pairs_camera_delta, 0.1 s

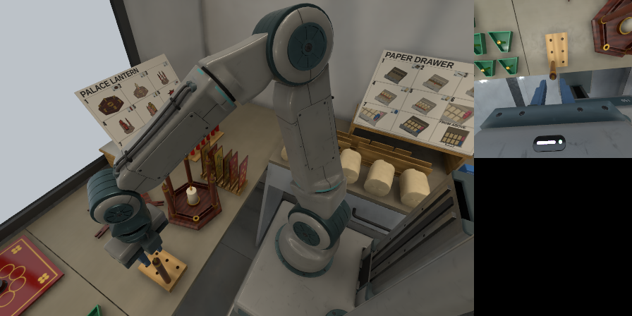R -197 220 503, -1 72 70, 49 -60 63, 26. Base. Camera 1525, 1 -72 -70

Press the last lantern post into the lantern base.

position x=-1 y=+7 z=+8 rotation rx=-0.1 ry=+0.0 rz=+0.0 | base forward=+0 left=+0 turn_left=+0.0
